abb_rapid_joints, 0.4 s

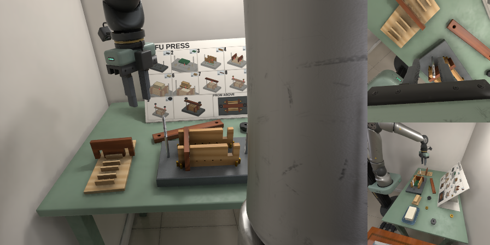R joints 9 12 40 101 -8 70 -22, 448 196 959, 0 0 -100, 83 -56 0, 36. Torso joints 355. Base. Camera -23 82 1156, 87 2 -50, -1 -100 -6
MoveAbsJ [8.8,12.4,40.0,100.7,-8.5,70.0,-22.4], vmax, fine, tool0;
g_MoveTo 35.8;
Set_torso [355.5];
Set_base [0.0,0.0,0.0];

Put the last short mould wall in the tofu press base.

MoveAbsJ [6.3,16.7,42.7,97.3,-11.9,70.8,-32.5], vmax, fine, tool0;
